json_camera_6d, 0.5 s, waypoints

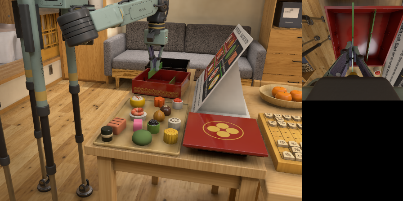R 17 -138 1104, -2 93 37, 95 13 -28, 3. Base. Camera 1133, 2 -93 -37
{"arm": {"position": [0.017, -0.138, 1.104], "rotation": [0.314, -0.347, 0.884, 0.949, 0.135, -0.284], "gripper": 0.003}, "base": [0.000, 0.000, 0.000]}

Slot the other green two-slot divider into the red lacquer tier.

{"arm": {"position": [0.016, -0.131, 1.104], "rotation": [0.314, -0.344, 0.885, 0.949, 0.139, -0.282], "gripper": 0.000}, "base": [0.000, 0.000, 0.000]}
